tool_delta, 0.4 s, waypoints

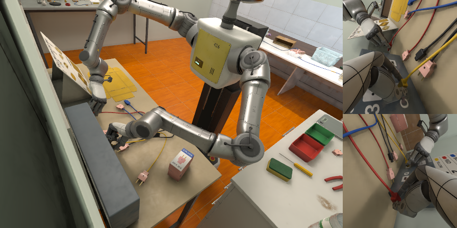R -295 622 627, -38 83 -41, 62 -9 -78, 6, tips 16 35 134, 17 66 135, 7 48 68, -11 46 60. L -164 623 446, -46 83 -32, 59 1 -81, 7, tips 16 -35 134, 18 -68 136, 7 -48 68, -11 -47 60. Base. Camera 686, 10 67 73, 99 -14 0

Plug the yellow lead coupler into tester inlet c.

R500500500500500500494t503539481i509457474m500500500r500500500 L501500500500500500503t500503500i499498499m500500500r500501500 B500500500
